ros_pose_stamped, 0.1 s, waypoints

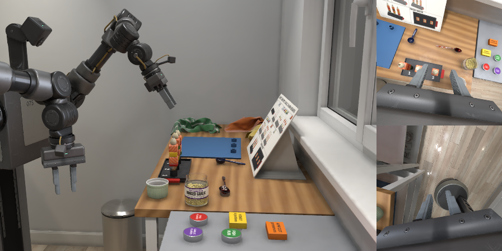R 400 -268 102, 0 0 -100, -71 -71 0, 32. L 565 159 285, 51 13 -85, 24 -97 0, 55. Base. Camera 1056 -1172 511, -30 93 -21, 95 31 0
right_pose: {position: {x: 0.4001, y: -0.2681, z: 0.1022}, orientation: {x: 0.924, y: -0.383, z: 0.000, w: 0.001}}
right_gripper: {position: 0.0322}
left_pose: {position: {x: 0.5651, y: 0.1593, z: 0.2849}, orientation: {x: -0.955, y: -0.114, z: -0.273, w: 0.034}}
left_gripper: {position: 0.0546}
base: {forward: 0.0000, left: 0.0000, turn_left: 0.000}

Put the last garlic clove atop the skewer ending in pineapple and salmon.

finished: true
